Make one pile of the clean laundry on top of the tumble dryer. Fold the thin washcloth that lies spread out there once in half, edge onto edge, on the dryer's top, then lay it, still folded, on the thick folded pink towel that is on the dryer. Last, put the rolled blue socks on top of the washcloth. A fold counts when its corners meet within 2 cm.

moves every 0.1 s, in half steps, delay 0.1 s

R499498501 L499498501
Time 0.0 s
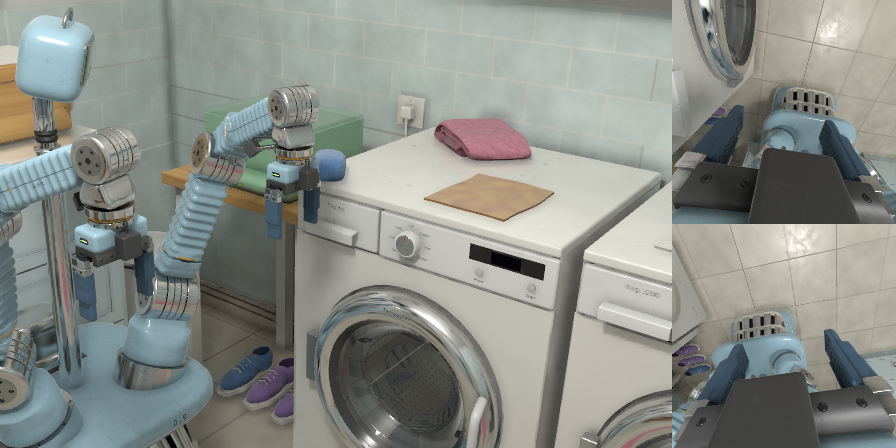C521 R421641521500600500439500421094e359622553 L483642601500600500439500421094e441624656

R499492501 L499492501
R499480501e503484500 L499480501e501484499
R499466501e500466500 L499466501e500466500
R499454501e501458499 L499452501e501458499
R500444500e510460499 L499444501e497458491
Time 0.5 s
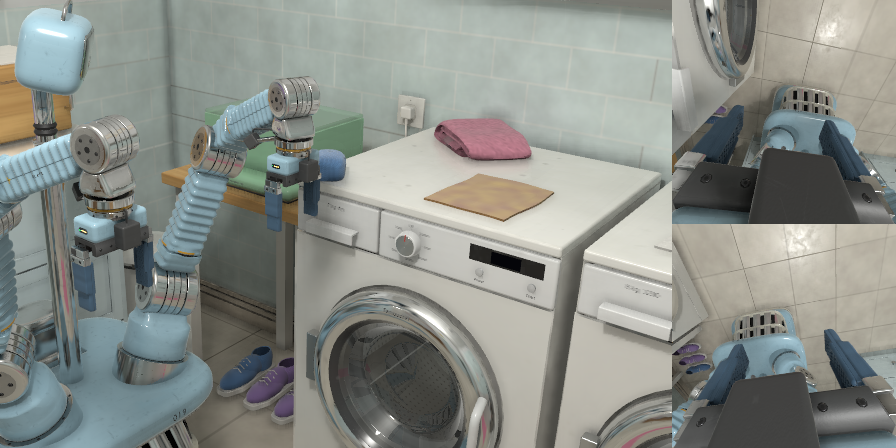C521 R421636521500600500439500421094e360619553 L483637601500600500439500421094e442620656

R500446500e508458500 L500446500e497456491
R497452500e503456500 L497452500e499456496
R497454500e500458500 L499454501e500458500
R499456501e500458500 L499456501e504458502
R499456501e500458500 L499456501e504460502
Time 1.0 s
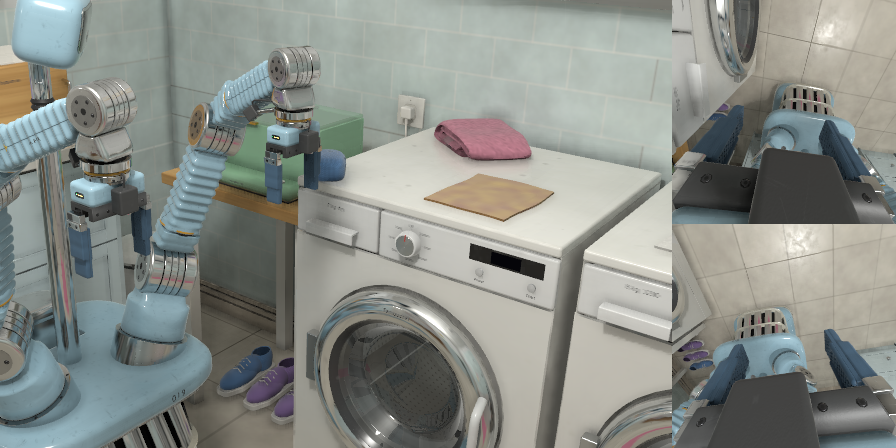C521 R421623521500600500439500421094e361607553 L483623601500600500439500421094e441608654

R499458501e499458501 L499458501e504460502
R499466501e493458501 L497466500e501460507
R499482501e493472498 L500482500e500474506
hold
hold
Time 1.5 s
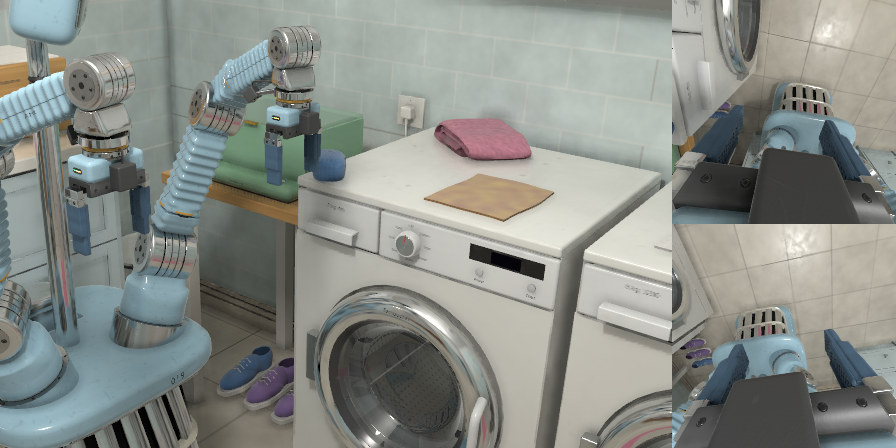C521 R421616521500600500439500421094e359596553 L483616601500600500439500421094e441598656

hold
hold
L519494517497498494500
R499496501 L543494536493494490495
L566494555490492487500
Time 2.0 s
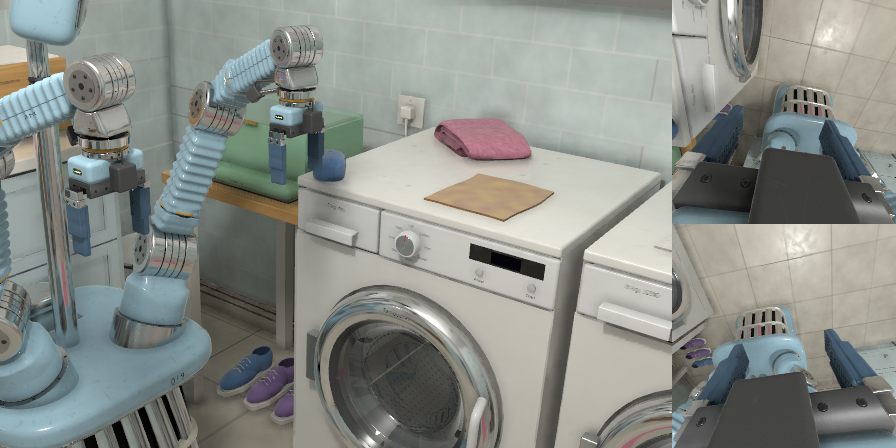C521 R421616521500600500439500421094e359596553 L488616605503600498441500420089e441598658

L582492566488492484496
L590490572488490481500
L593490575489488480496
L591492573489490480500
L593492575489490480497
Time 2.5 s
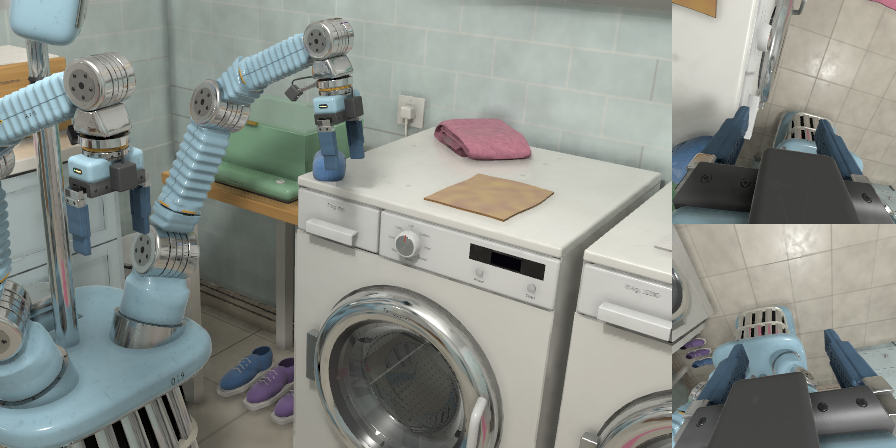C521 R421616521500600500439500421094e359596553 L510615621518598489447500415081e442599664

L593490575489488480500
L594490573491488479496
L594490573491490479500
L593492572491490479497
L587492569491490479500
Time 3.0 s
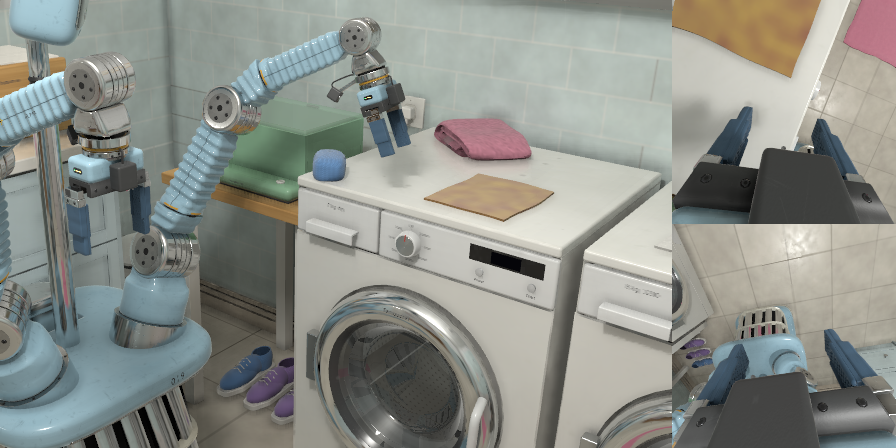C521 R421616521500600500439500421094e359596553 L538613643538591481457500410071e449602667

L578492561492490480500
L562492548495492486500
L543492534497494489500
L522494518
hold
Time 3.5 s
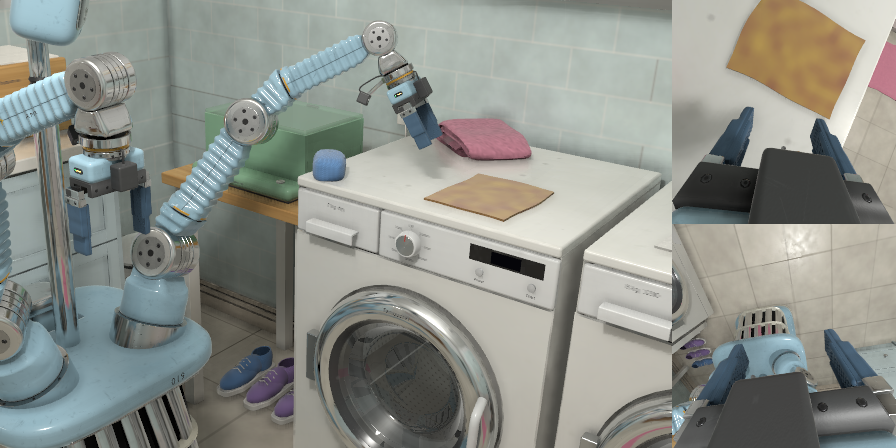C521 R421616521500600500439500421094e359596553 L552612654548585480462500407071e458607666

hold
hold
hold
hold
L496494498
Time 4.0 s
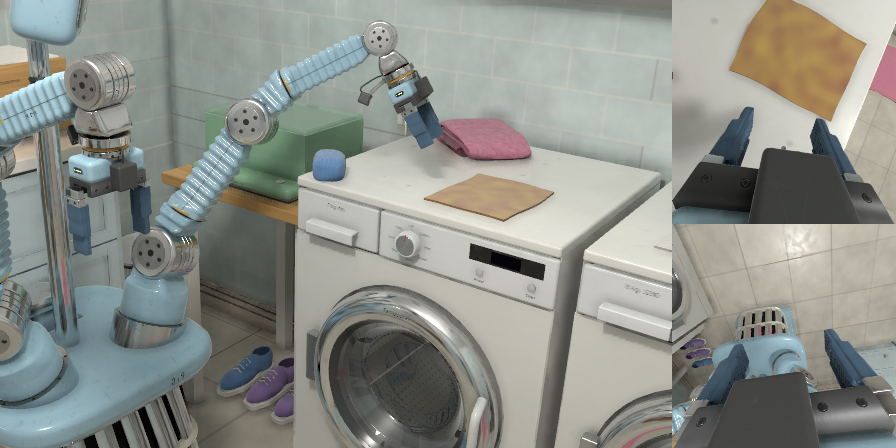C521 R421616521500600500439500421094e359596553 L553612654549585480462500407071e458607666

L496492498
hold
hold
L523512486496508493500
L549528473492514486500
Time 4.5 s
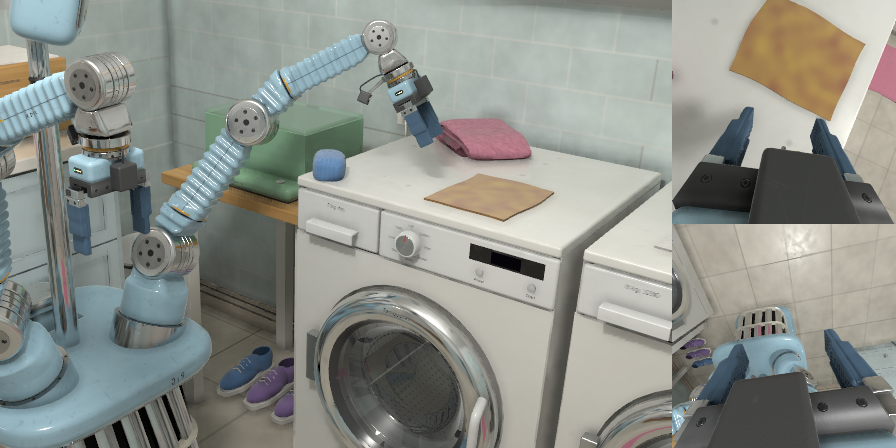C521 R421616521500600500439500421094e359596553 L554613653550584478460500408071e458607667

L565536463491518481500
L570534458489522480500
L575534457488524478500
L576536458488524478500
L567534461488520481500
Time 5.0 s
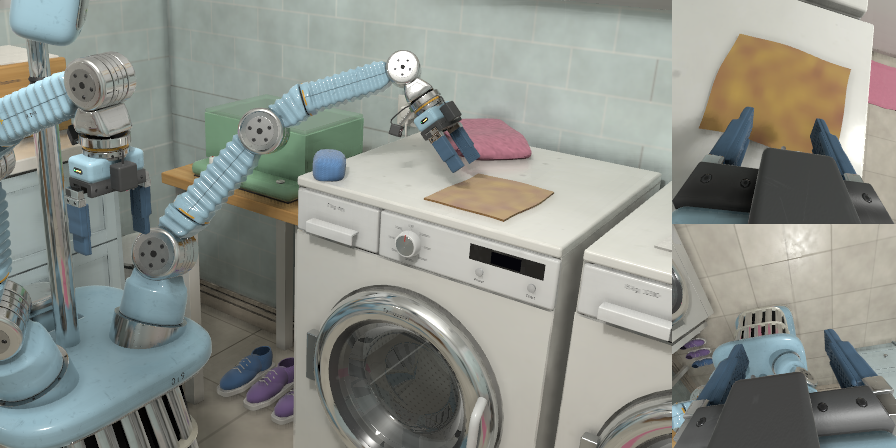C521 R421616521500600500439500421094e359596553 L572622643557573462444499417071e464612667

L556534466489516486500
L537528475
L520520486499502496500
L507508493
hold
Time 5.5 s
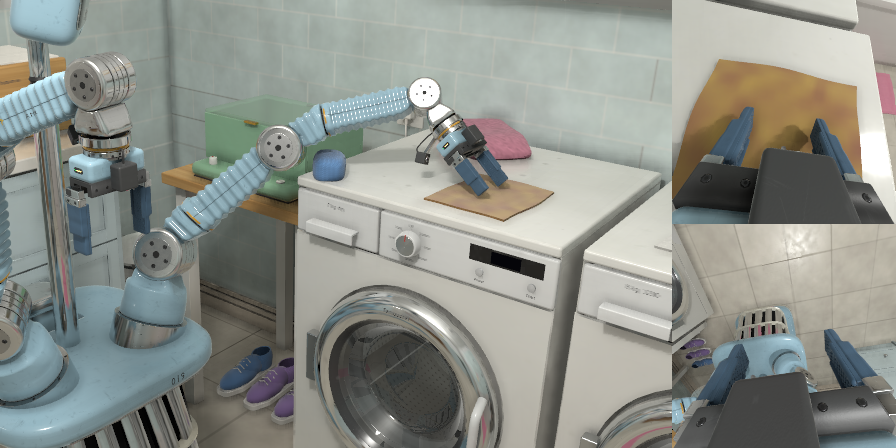C521 R421616521500600500439500421094e359596553 L583631636558566452437500422071e474620665

hold
L497496500
hold
L497500500
L497504500
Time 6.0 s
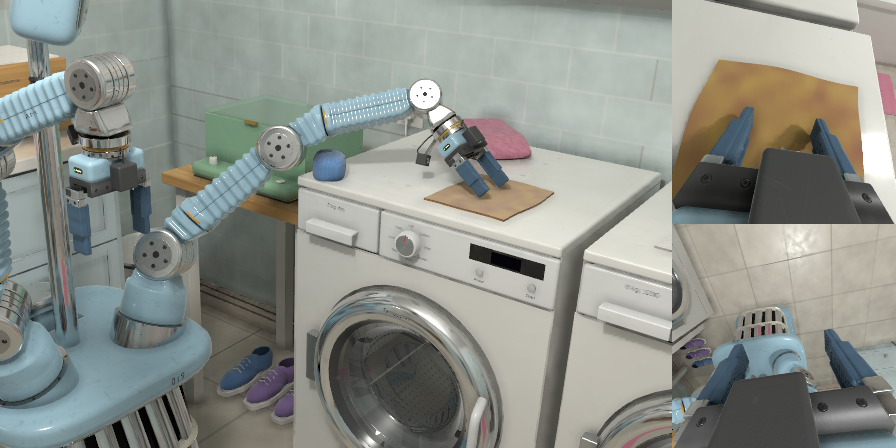C521 R421616521500600500439500421094e359596553 L583631636559566452437500422071e474620666

L497506500
L497506500499500499497
L497506500500500500509
L497508500501500501490
hold
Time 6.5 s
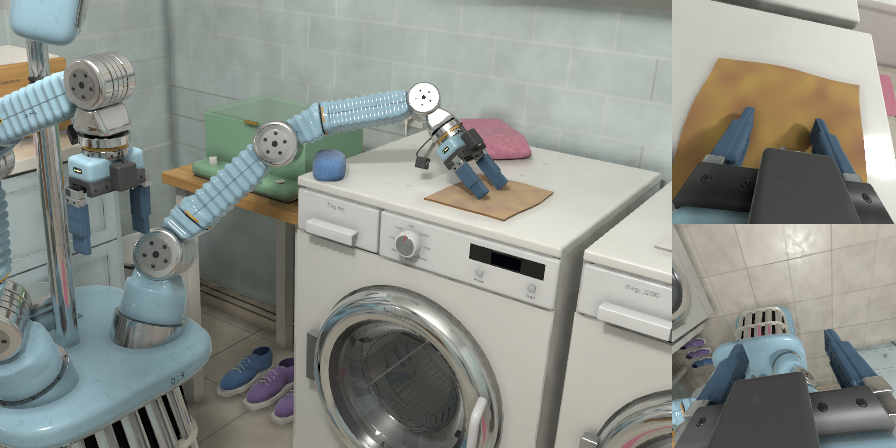C521 R421616521500600500439500421094e359596553 L583632636559565452437500422070e472619667

hold
L500508500501500501497
hold
hold
L500508500500500503490
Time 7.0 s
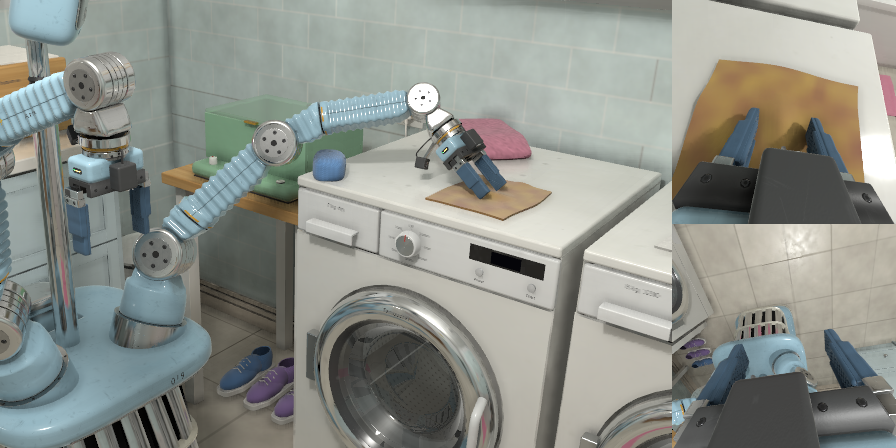C521 R421616521500600500439500421094e359596553 L583632636560564452437500422059e472618667

hold
hold
L499506499
L499506499501500501490
L500508500
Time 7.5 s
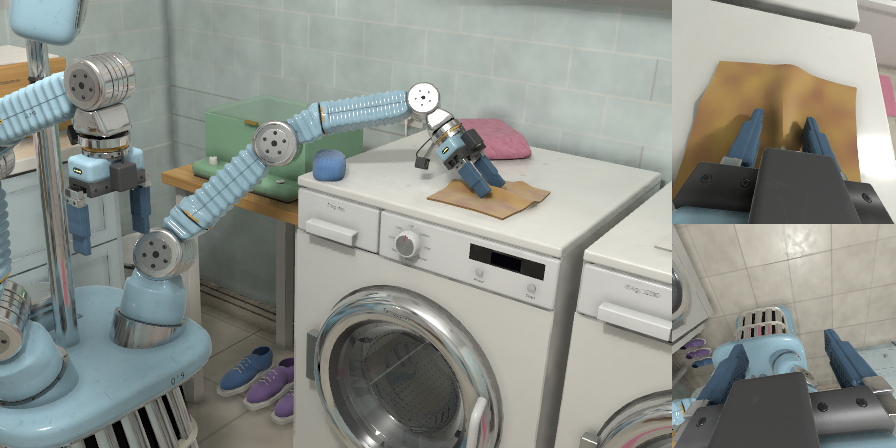C521 R421616521500600500439500421094e359596553 L583632636559564452437500422043e472619667

hold
hold
L499506501503502503490
hold
L499508499501500501500
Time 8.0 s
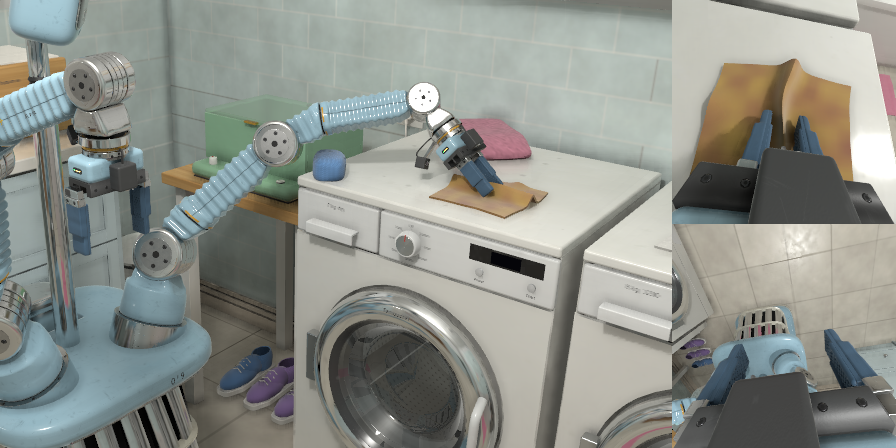C521 R421616521500600500439500421094e359596553 L583632636559565452436500423030e472619667

hold
L500508500500500503490
hold
hold
hold
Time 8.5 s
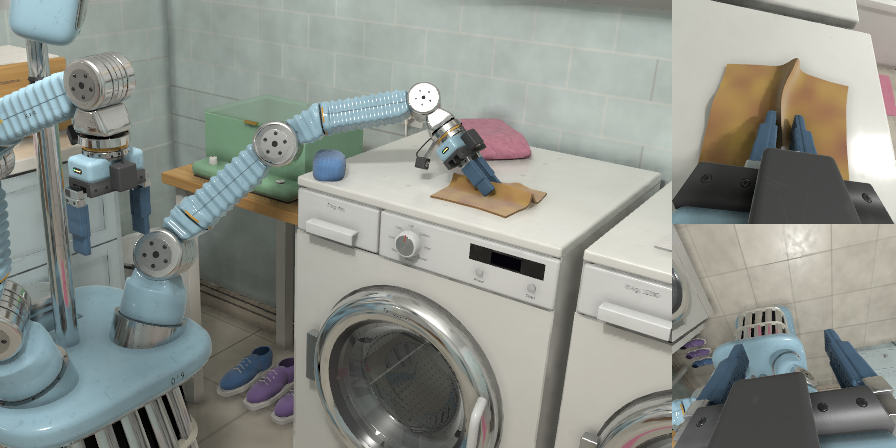C521 R421616521500600500439500421094e359596553 L583632636559564452437500423020e472619667

L499508499501500501490
hold
hold
hold
L500508500501500501494
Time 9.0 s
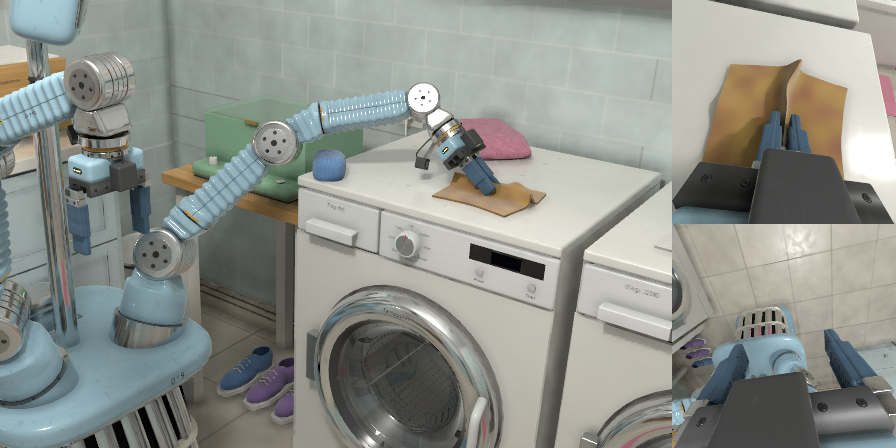C521 R421616521500600500439500421094e359596553 L583632636559564452437500422012e472618667

L500506500501500501494
hold
L500508500
hold
hold
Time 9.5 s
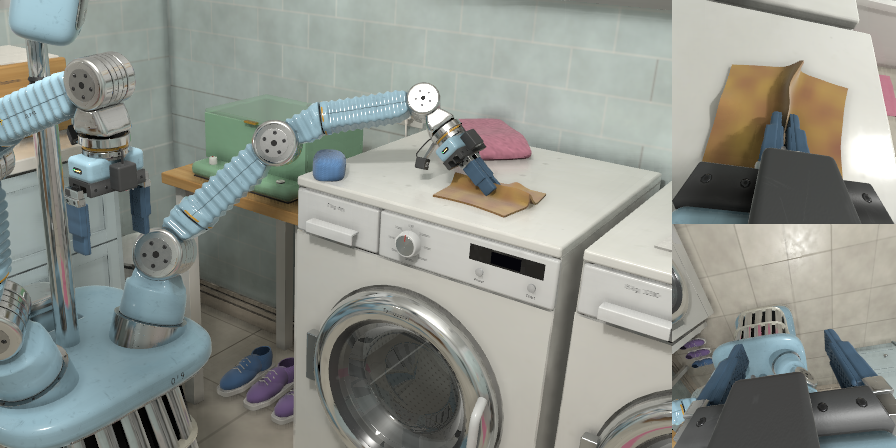C521 R421616521500600500439500421094e359596553 L583632636560564452437500422008e472618667

L497480500511500497500
L497460497521500491500
L496442493529500481500
L494432494533500477500
L493426496533500474500
